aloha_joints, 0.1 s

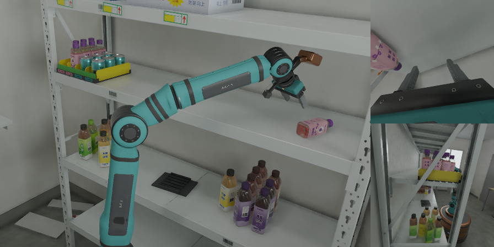R joints 56 1 71 18 71 -23, 499 -540 590, 57 -33 -75, 54 84 4, 71. Base. Camera -874 -625 1043, 85 33 -40, 38 -92 5
[0.982, 0.012, 1.234, 0.311, 1.241, -0.399, 0.64, 0.000, 0.000, 0.000]

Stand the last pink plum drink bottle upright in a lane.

[1.107, 0.034, 1.202, 0.356, 1.297, -0.458, 0.64, 0.000, 0.000, 0.000]
